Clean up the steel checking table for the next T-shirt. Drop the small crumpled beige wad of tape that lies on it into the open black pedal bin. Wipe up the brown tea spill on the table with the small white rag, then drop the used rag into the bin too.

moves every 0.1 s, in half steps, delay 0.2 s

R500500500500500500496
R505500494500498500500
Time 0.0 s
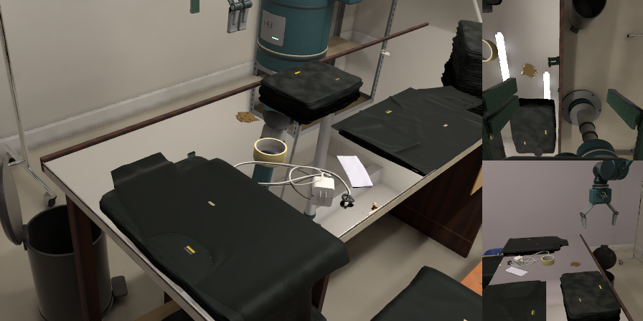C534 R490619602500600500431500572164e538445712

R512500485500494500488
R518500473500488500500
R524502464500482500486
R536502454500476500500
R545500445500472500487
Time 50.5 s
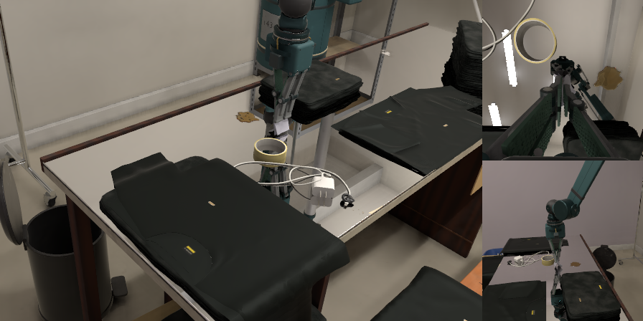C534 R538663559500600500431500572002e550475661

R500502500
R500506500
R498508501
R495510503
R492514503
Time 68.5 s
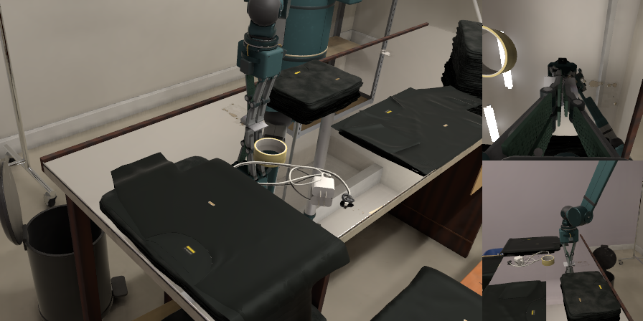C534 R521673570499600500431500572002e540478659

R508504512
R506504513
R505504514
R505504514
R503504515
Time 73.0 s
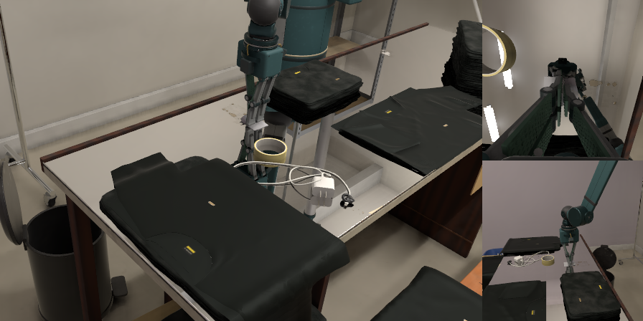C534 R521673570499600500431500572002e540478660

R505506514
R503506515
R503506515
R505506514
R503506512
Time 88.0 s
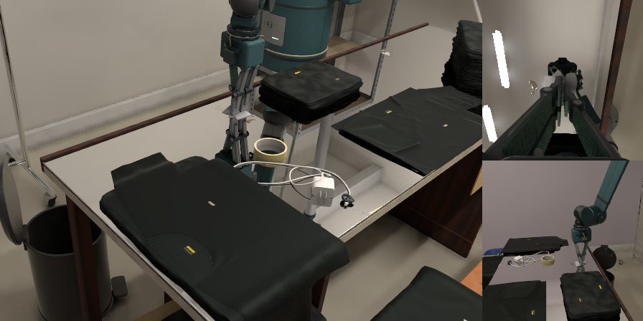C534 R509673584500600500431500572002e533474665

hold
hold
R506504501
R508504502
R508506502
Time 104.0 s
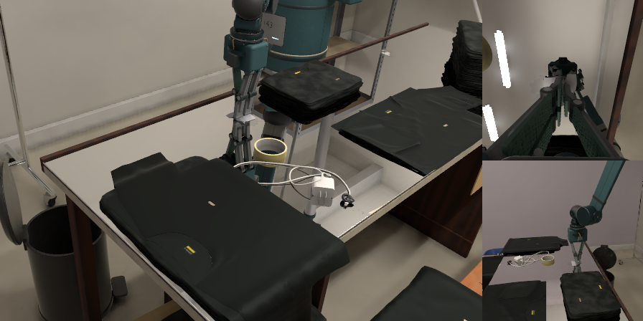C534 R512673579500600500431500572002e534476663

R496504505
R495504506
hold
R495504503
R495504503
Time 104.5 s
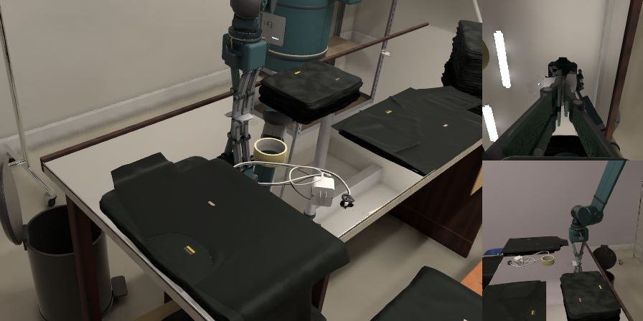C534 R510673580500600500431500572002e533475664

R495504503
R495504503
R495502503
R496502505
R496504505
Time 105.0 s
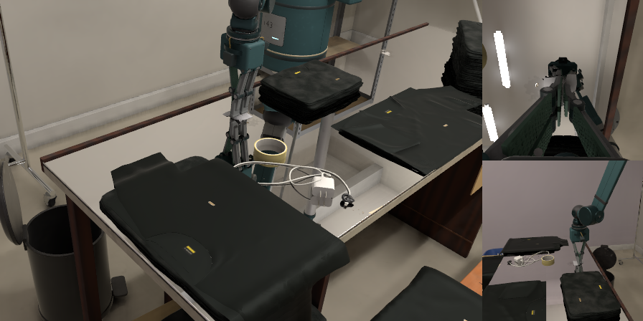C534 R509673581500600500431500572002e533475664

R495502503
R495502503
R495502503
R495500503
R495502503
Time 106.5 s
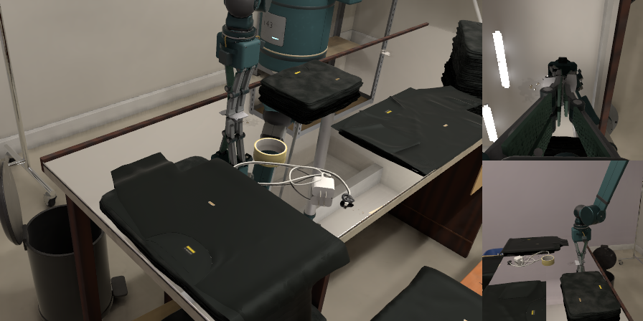C534 R507673582500600500431500572002e531475664

R501504494
R500504493
R500504493
R502504492
R502504492
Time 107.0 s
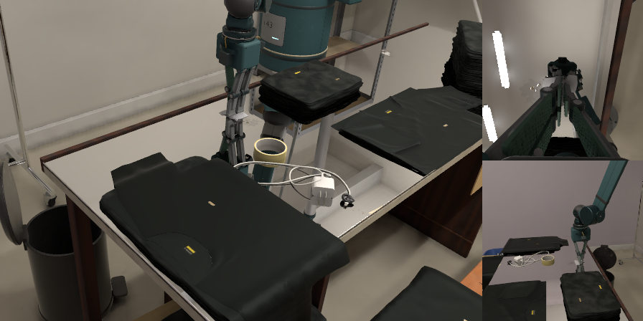C534 R507673581500600501431500572002e531476664

R502504492
R503504491
R503504491
R503504491
R503504491
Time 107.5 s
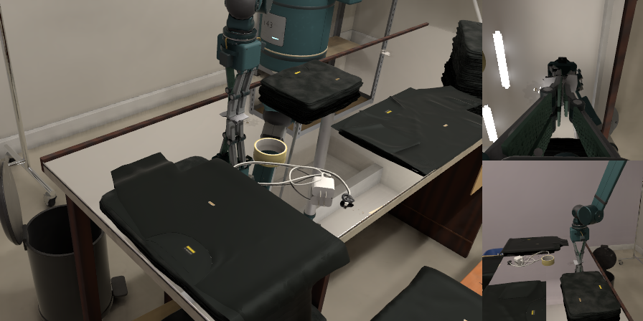C534 R507673579500600501431499572002e532476663

R503504491
R503504491
R503504491
R504504492
R506504491
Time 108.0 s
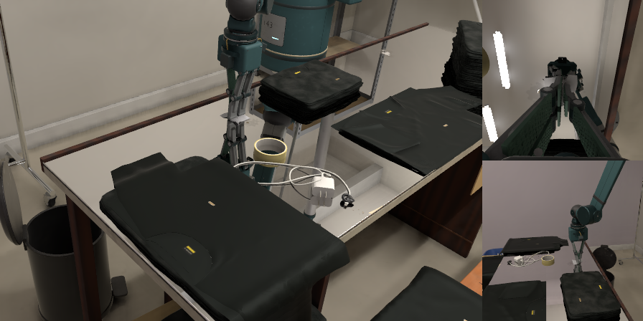C534 R508673577500600501431499572002e532477662

R507504493
R505504494
R505504494
R506504491
R506504491
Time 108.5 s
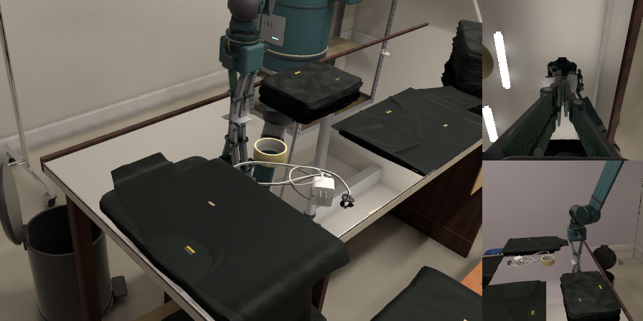C534 R509673576500600500431499572002e533477662

R507504493
R505504494
R505504494
R505504494
R505502494
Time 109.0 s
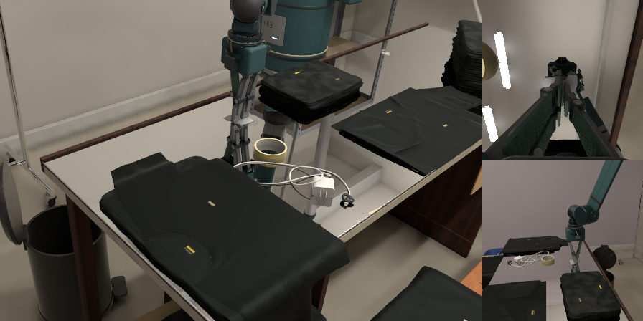C534 R511673574500600500431499572002e534478661

R505504494
R505504494
R507504493
R507504493
R505504494
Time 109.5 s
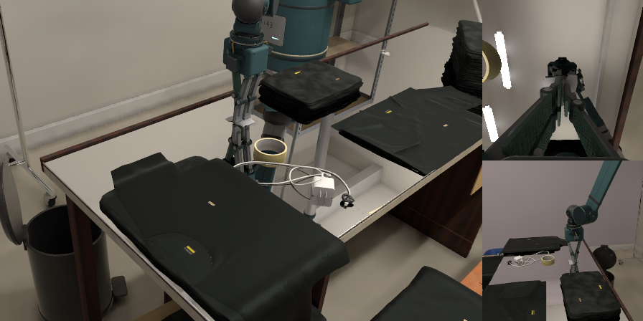C534 R512673572500600500431499572002e535478661

R503504493
R500504493
R499504491
R499504488
R499504488
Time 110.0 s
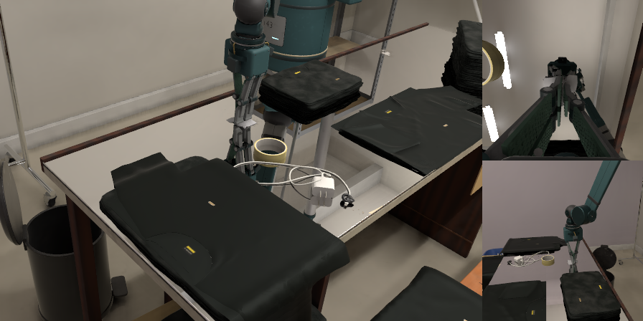C534 R512673571500600501431500572002e535479660

R496504491
R495504493
R495504493
R494504495
R493504497
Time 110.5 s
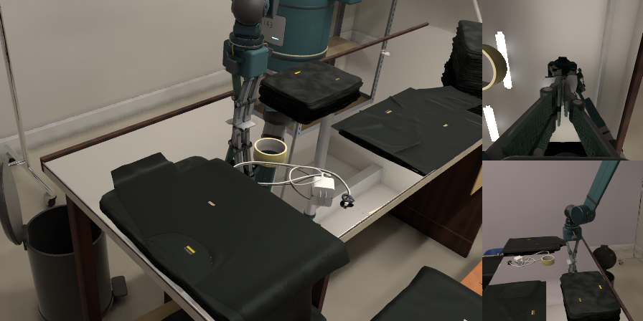C534 R511673569500600500431500572002e534479659

R493504497
R494504499
R493502500
R491502501
R491504501
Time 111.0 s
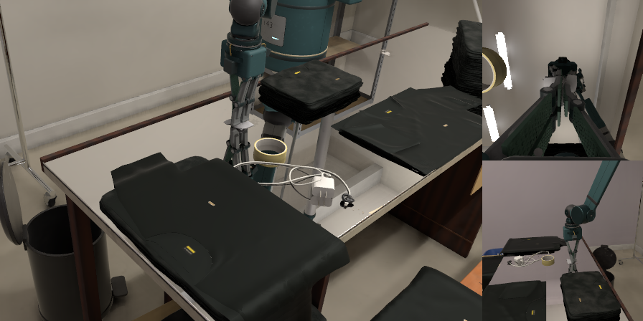C534 R510673569500600500431500572002e534479659

R491504501
R491504501
R491502501
R490502500
R490504500
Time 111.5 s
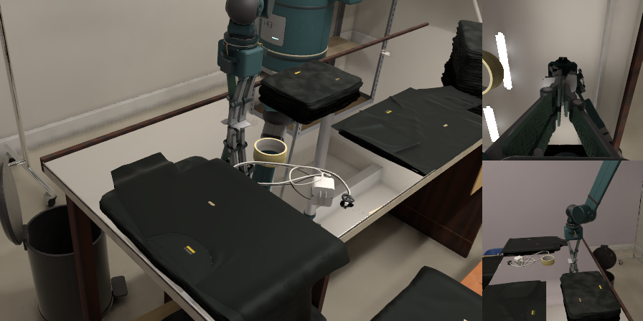C534 R508673569500600500431500572002e532480660

R492504498
R492504498
R493504497
R493502497
R492502498
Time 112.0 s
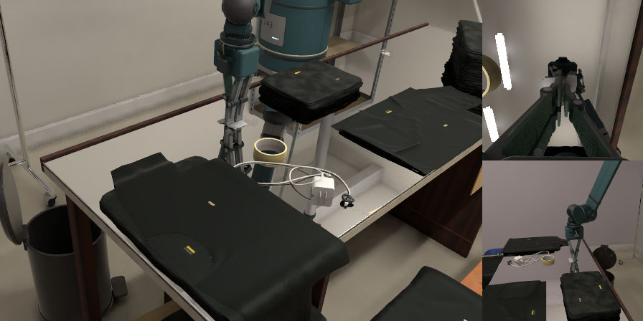C534 R505673569500600500431500572002e531480660

R492504498
R493504500
R493504500
R492506498
R490504500
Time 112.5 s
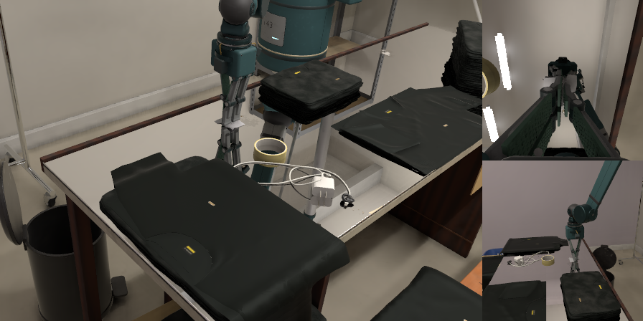C534 R504673569500600500431500572002e530480660

R490504500
R490504500
R492504498
R493504500
R493504500
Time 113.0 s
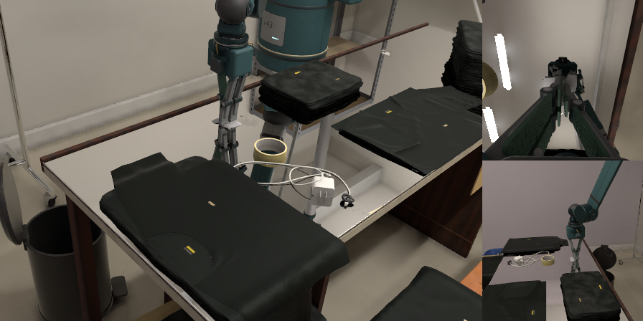C534 R501673569500600500431500572002e529480660

R490504500
R490504500
R492502498
R493502497
R493502497
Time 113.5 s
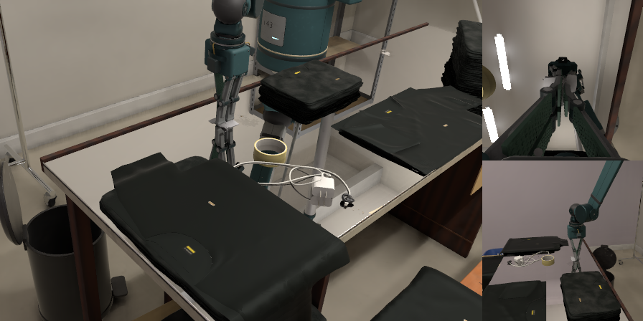C534 R499673569500600500431500572002e528481660

R493502497
R494502499
R496502498
R496502498
hold
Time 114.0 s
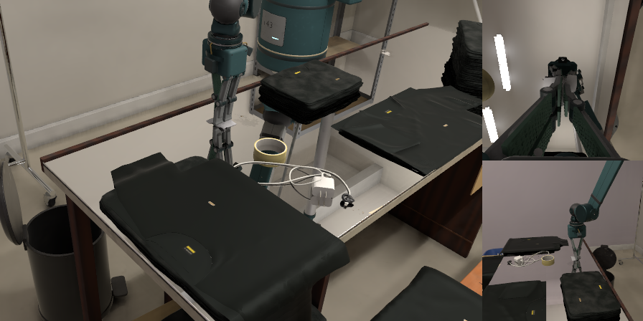C534 R498673568500600500431500572002e527481660

hold
hold
R499502503
R499502506
R498502508
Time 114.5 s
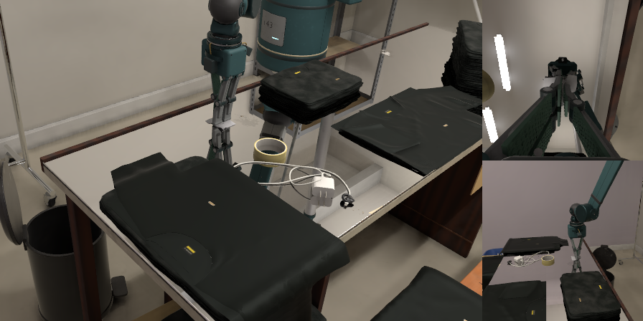C534 R497673568500600500431500572002e527481660

R501502512
R503502515
R505502518
R505504518
R505504518
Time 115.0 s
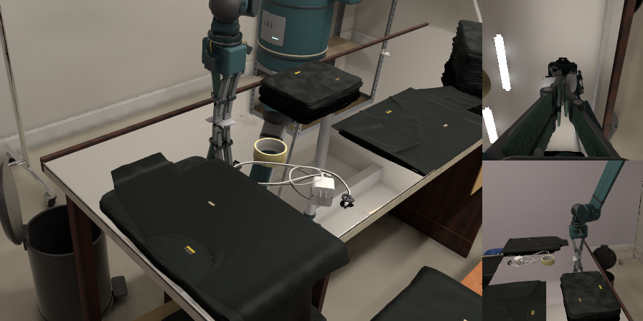C534 R498673572500600500431500572002e527479661

R505504518
R507504517
R508504516
R511504517
R513504515
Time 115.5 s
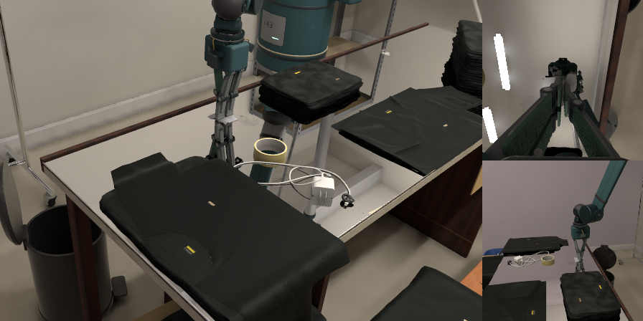C534 R499673576500600500431500572002e528478663

R515502514
R515502514
R512502514
R511502512
R513502513
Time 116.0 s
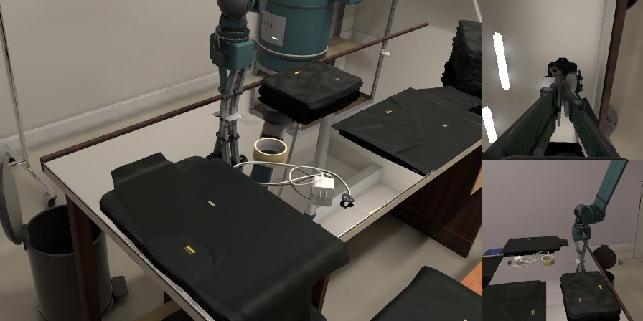C534 R503673580500600500431500572002e530476664

R512502511
R510502508
R509502506
R506502505
hold
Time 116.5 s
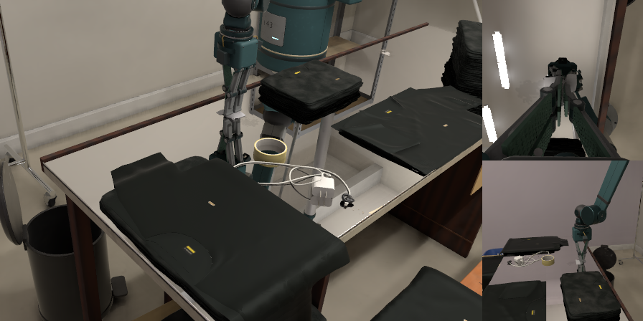C534 R505673582500600500431500572002e531475665

hold
R503502501
R504502499
R507504500
R509504499
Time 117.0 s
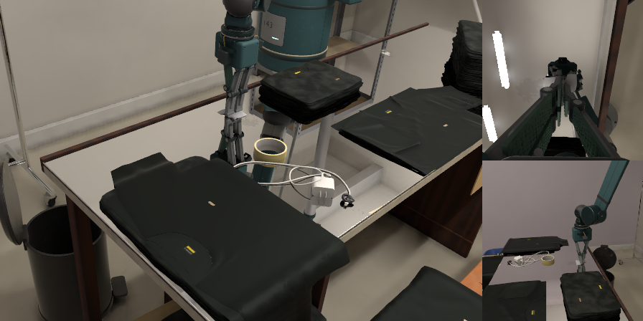C534 R506673583500600500431500572002e531475665

R511504498
R512504497
R511504495
R511504495
R511504495
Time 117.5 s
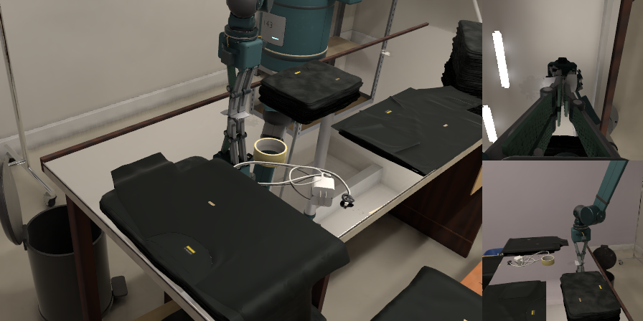C534 R508673582500600500431499572002e532475664

R513504494
R513504494
R511504495
R511504495
R511506495
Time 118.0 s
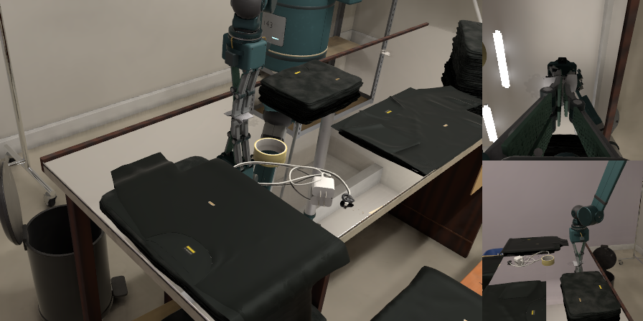C534 R511673581500600500431499572002e534475664

R511506495
R510504493
R510504493
R511504495
R513504494
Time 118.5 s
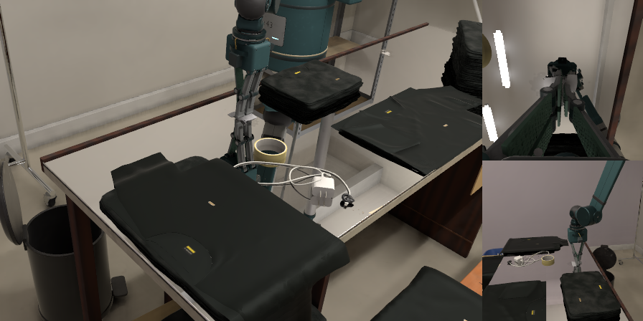C534 R513673579500600501431499572002e535475663

R510504493
R510504493
R511504495
R511504495
R510504493
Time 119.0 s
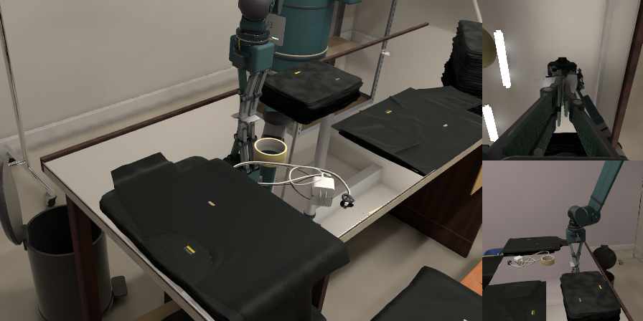C534 R516673578500600500431499572002e537476662

R509504492
R509504492
R509504492
R509506492
R508504490
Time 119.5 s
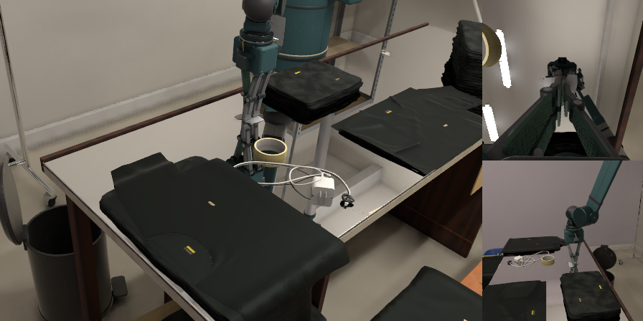C534 R518673576500600501431499572002e538476662

R509504489
R509504489
R508504487
R508504487
R507504488
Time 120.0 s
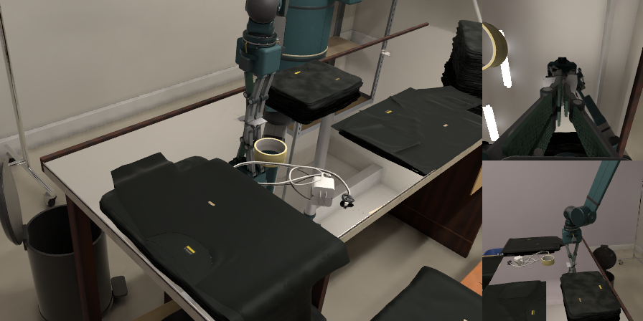C534 R520673574500600501431499572002e539477661

R507504488
R505504489
R505504489
R502504489
R499504488
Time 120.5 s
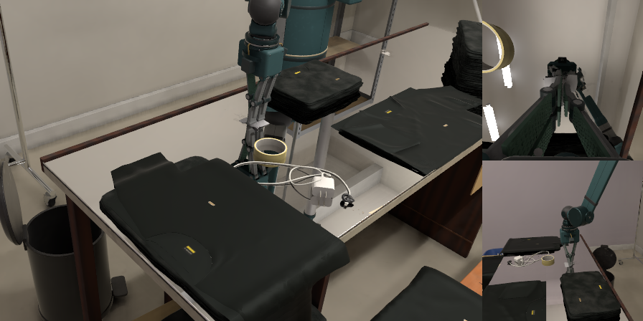C534 R522673571500600501431499572002e540478660

R496504491
R493504490
R490504490
R490504492
R490504492
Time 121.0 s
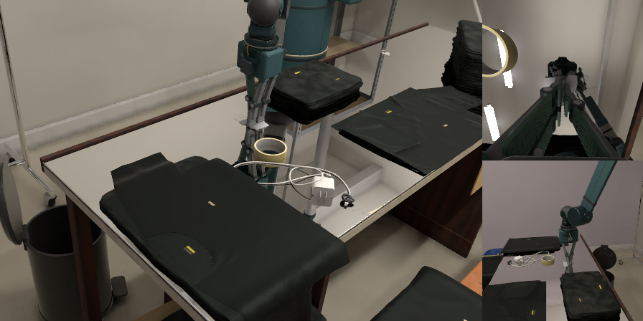C534 R521673569500600501431500572002e539479659

R490502492
R491502494
R491504494
R492504491
R492504491
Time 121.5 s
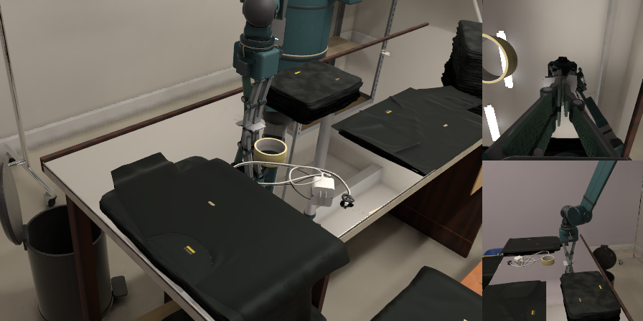C534 R518673567500600500431500572002e538479658

R491504494
R491504494
R492504491
R492504491
R493504493
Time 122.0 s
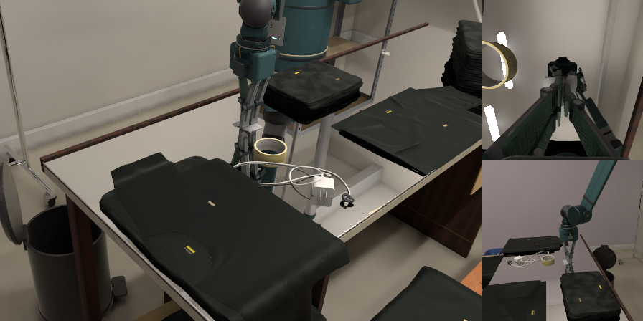C534 R516673565500600500431500572002e537480658

R493504493
R490504492
R490504492
R490504492
R490504492
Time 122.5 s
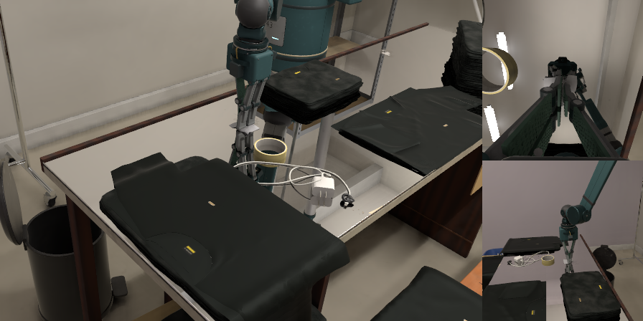C534 R514673564500600501431500572002e536481657

R488504493
R488504493
R490504492
R491504494
R491504494
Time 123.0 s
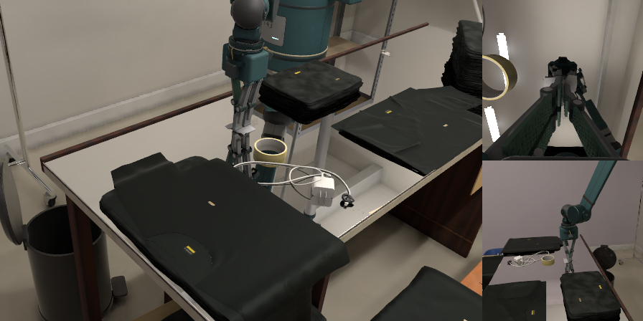C534 R511673562500600500431500572002e534482657

R491502494
R491504494
R490504492
R490504492
R490504492
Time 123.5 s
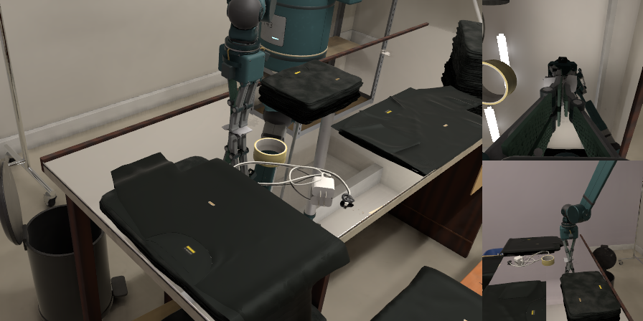C534 R509673561500600500431500572002e533483656

R490504492
R488504493
R488504493
R488504493
R489504495
